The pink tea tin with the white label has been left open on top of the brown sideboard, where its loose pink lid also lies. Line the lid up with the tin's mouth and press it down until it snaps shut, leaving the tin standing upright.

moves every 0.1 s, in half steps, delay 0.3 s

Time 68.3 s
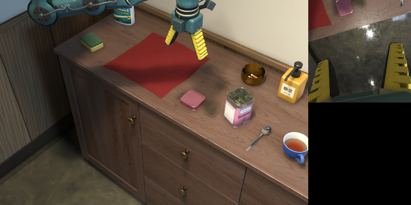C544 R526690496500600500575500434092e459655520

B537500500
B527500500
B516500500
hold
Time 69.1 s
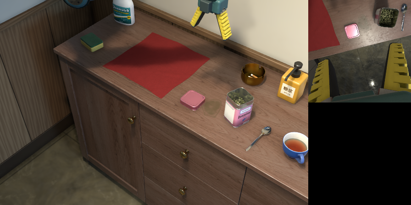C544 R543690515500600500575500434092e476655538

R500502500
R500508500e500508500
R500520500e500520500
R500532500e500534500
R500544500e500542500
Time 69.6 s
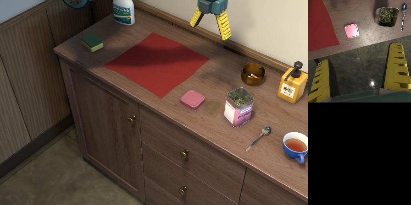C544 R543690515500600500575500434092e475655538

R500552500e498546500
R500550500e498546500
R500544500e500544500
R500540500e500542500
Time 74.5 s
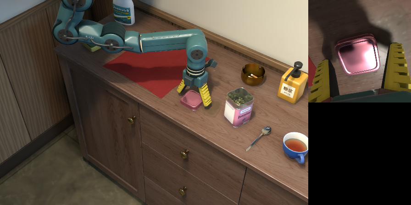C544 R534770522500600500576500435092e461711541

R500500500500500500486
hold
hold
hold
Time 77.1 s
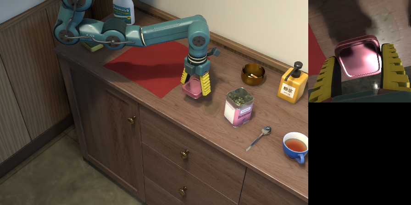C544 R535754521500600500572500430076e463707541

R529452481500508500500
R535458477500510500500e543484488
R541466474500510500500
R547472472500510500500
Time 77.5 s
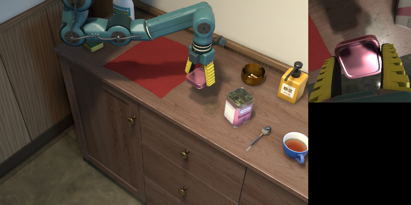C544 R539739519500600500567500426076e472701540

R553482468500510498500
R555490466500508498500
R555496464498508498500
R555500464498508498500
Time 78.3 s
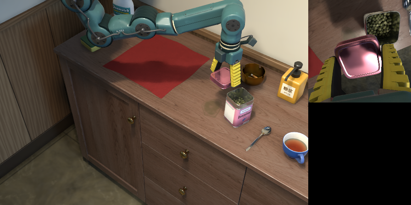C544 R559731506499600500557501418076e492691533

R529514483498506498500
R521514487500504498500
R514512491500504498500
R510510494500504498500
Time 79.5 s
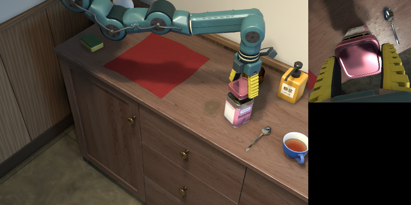C544 R572736498500600501549500413076e504683528

R498518502498502502500
R498520502
R500518502500500500500
R498514500
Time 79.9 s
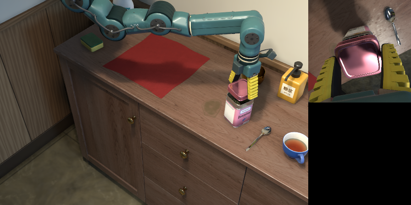C544 R572738498500600500549500413076e504684528

R500510500
hold
hold
hold
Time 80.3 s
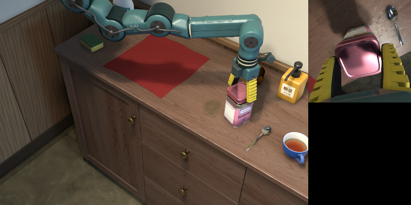C544 R572742498500600500548500412076e503686529

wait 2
R500502498
hold
R498504498
R498504498
hold
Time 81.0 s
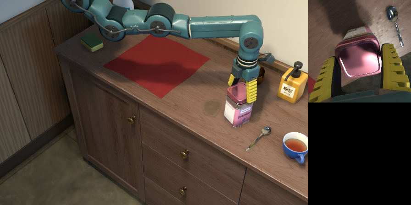C544 R572742498500600500548500412076e504686529

R500500498
hold
hold
hold
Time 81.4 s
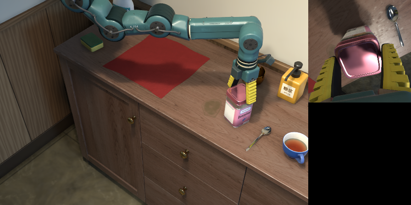C544 R571743498500600500548500412076e503687528

hold
R502502500
R502504500
Re498514502
R498504500
R498504500
R498506500
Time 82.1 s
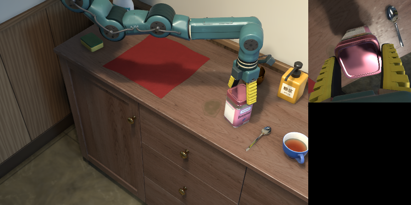C544 R572743498500600500548500412076e504687528

R498508500
R498510500
R498500500
hold
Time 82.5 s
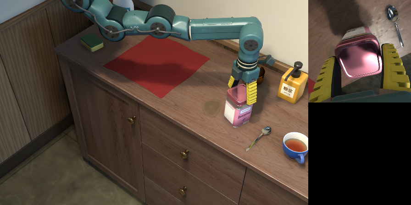C544 R572743498500600500548500412076e504687528

hold
hold
hold
hold
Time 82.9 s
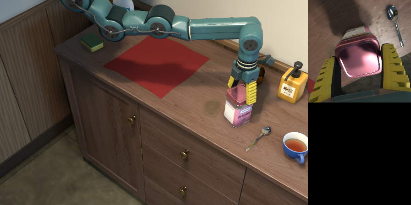C544 R572743498500600500548500412076e503688528

hold
hold
R500500502
hold
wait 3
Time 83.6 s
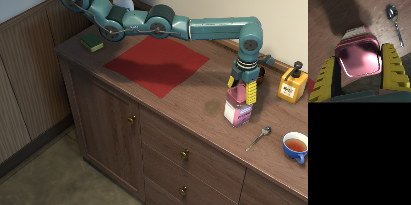C544 R571743498500600500548500412076e503688528

R500502498
R500504498
R500504500
R500504500
R500504500
R500504500
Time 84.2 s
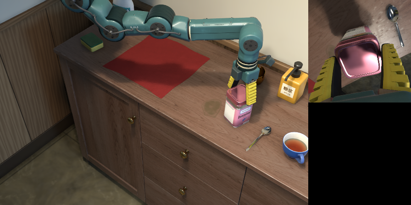C544 R572744498500600500548500412076e503688528

R502506500
R502506500
R502504500
R500504500
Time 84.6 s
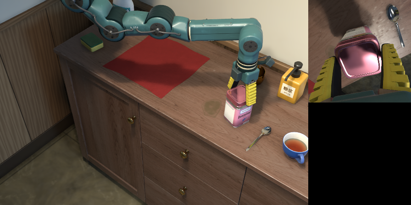C544 R572745498500600500548500412076e503688528

R500504500
R498504500
R498504500
R498504500
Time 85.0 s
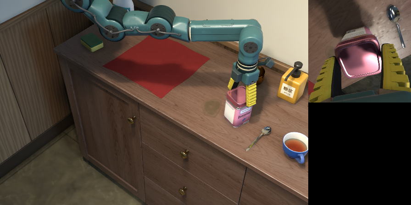C544 R572746498500600500548500412076e504688528

R500504500
R500506500
R500508500
hold
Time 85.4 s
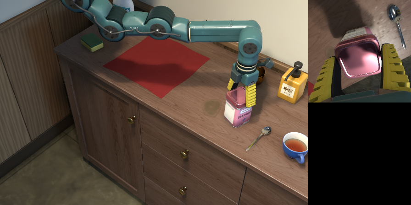C544 R572747498500600500548500412076e503689528

R500510500
R500512500
hold
hold
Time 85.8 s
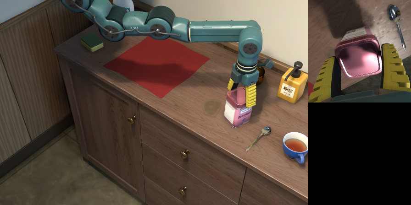C544 R572747498500600500548500412076e504689528

R498500500
hold
R500502500500500500490
R500502500500500500490
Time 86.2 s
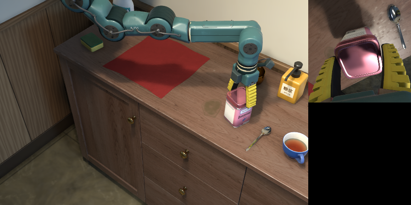C544 R572747498500600500548500412076e504689528

R500502500500500500490
hold
R500504500
R498510500
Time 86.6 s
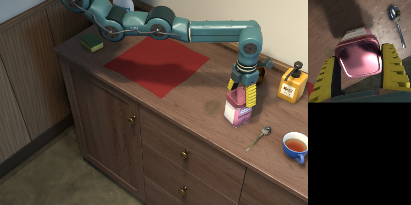C544 R572747498500600500548500412076e503689528

R498516500
R498520500
R498526500500500500490
R498528500500500500490
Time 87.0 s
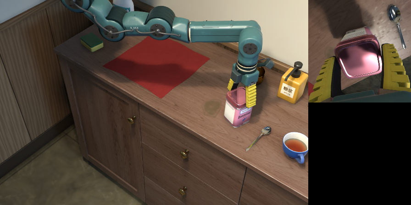C544 R572747498500600500548500412076e503689528

R496528500500500502490
R496524500500500502490
R496522500500500500490
R496526500500500500490
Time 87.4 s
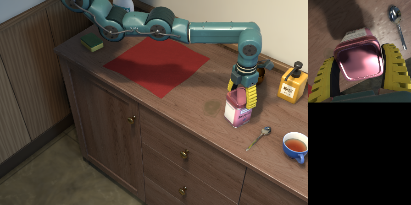C544 R572749498500600500548500412077e503690528

R496526500
R496526500
R496528500
R496528500
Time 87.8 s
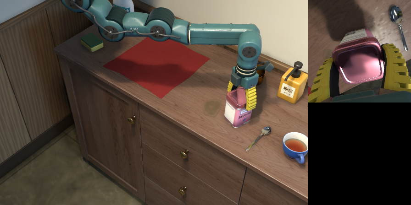C544 R572750498501600500548499412077e503691528

R494526500
hold
R494522498
hold
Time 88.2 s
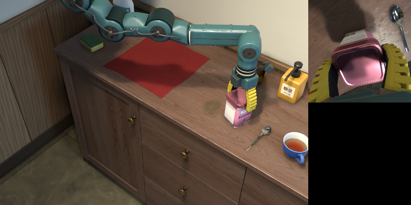C544 R572752498501600500548499412078e503691529

hold
R496508500
R494512500
hold
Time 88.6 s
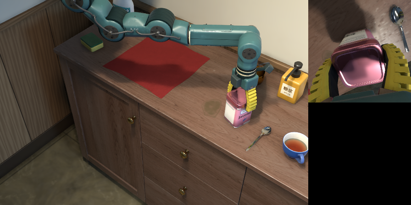C544 R572752498501600500548499412077e503691528

R494508500
R494504500
R494502500
Re502516498
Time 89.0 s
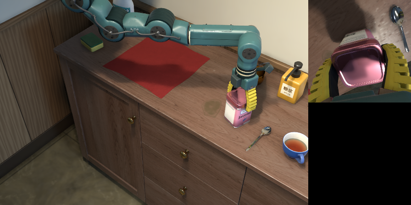C544 R572752498501600500548499412077e503691529

hold
hold
hold
hold
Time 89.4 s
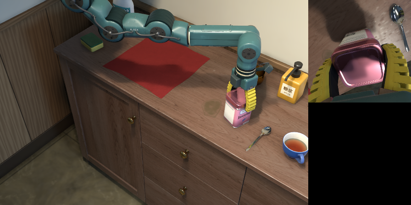C544 R572752498500600500548500412077e503692529

R498500500
R498496500
R500494500
R502492498
R502492498
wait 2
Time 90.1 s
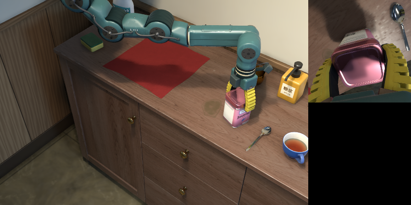C544 R571751498500600500548500412077e503692528

hold
hold
hold
hold
R502500500
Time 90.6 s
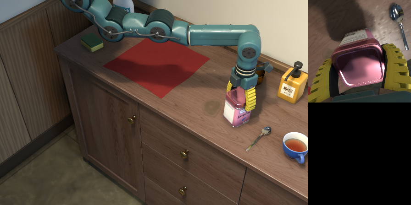C544 R571751498500600500548500412077e503692528

R502502500
R500504500
R500504502
hold
R502502500
hold
